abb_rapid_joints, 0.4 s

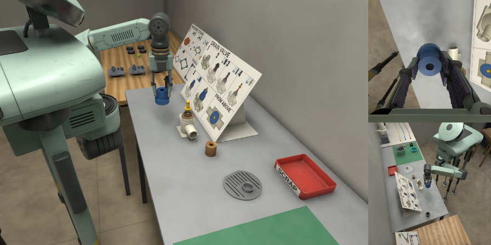R joints -91 109 59 121 57 105 -100, 535 138 151, 0 0 -100, 86 -50 0, 40. Torso joints 583. Base. Camera 58 -619 611, 51 65 -56, 80 -60 2
MoveAbsJ [-90.5,108.7,58.8,120.6,56.8,105.0,-99.6], vmax, fine, tool0;
g_MoveTo 40.2;
Set_torso [583.3];
Set_base [0.0,0.0,0.0];

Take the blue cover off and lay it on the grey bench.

MoveAbsJ [-96.5,105.6,67.6,127.3,63.7,97.4,-95.4], vmax, fine, tool0;
g_MoveTo 29.2;
Set_base [0.0,0.2,0.0];
